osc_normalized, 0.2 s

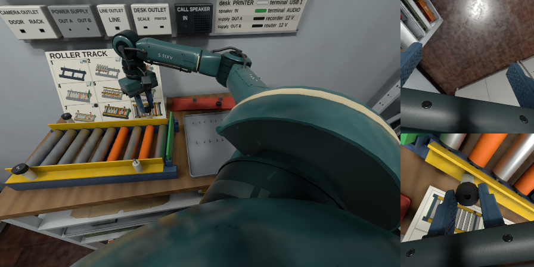R 503 -337 123, 0 0 -100, 10 100 0, 29. L 433 341 257, 0 0 -100, 0 100 0, 110. Base. Head -56 45. Camera 75 -67 449, 40 -58 -71, -83 -56 0

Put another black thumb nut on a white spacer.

[0.000, 0.000, -0.046, 0.000, 0.000, -0.041, 0.71, 0.000, 0.000, 0.000, 0.000, 0.000, 0.000, -1.00, 0.000, 0.000, 0.000, 0.000, 0.000]
